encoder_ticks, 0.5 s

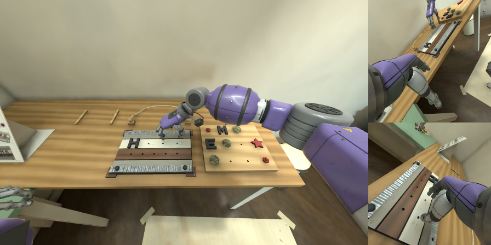R joints 97 23 -87 84 95 -53 -37, 492 56 62, 1 0 -100, -1 100 0, 57, tips 15 11 124, 24 83 125, 6 83 125, -10 40 66. L joints -32 33 72 122 96 -83 -52, 191 458 108, 0 0 -100, -86 50 0, 93, tips 15 8 124, 21 -98 127, 4 -102 125, -12 -103 122. Torso joints 441. Base. Head 0 47. Camera 162 0 500, 69 0 -73, 0 -100 0
3151,2308,1062,3009,3127,1444,1626,57,15,11,124,24,83,125,6,83,125,-10,40,66,1690,2425,2864,3434,3143,1106,1460,93,15,8,124,21,-98,127,4,-102,125,-12,-103,122,441,0,0,2048,2048,2580

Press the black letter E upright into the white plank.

3112,2513,1116,3087,3200,1390,1477,58,15,10,124,24,83,125,6,83,125,-10,41,65,1689,2426,2864,3434,3142,1107,1460,94,15,9,124,21,-101,126,4,-103,125,-13,-103,122,441,0,0,2048,2048,2581
